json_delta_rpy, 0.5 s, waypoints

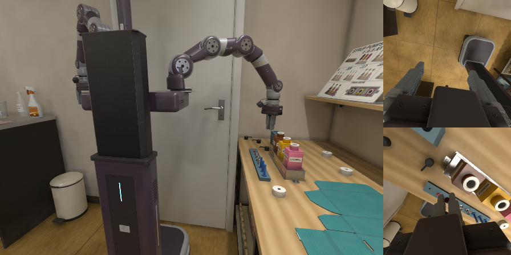R 259 -643 166, 0 1 -100, -71 -71 -1, 11. L 198 443 299, 0 0 -100, 0 -100 0, 94. Base. Camera -763 -400 394, 95 19 -23, 19 -98 -1

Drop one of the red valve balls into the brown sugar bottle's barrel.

{"right": {"position": {"x": -23.5, "y": -52.2, "z": -2.1}, "rotation": {"roll": -0.2, "pitch": 0.1, "yaw": 0.0}, "grip": 0.07}, "left": {"position": {"x": -0.1, "y": -0.8, "z": 0.4}, "rotation": {"roll": 0.1, "pitch": 0.1, "yaw": 0.0}}, "base": {"forward": 0.0, "left": 0.1, "turn_left": 0.0}}
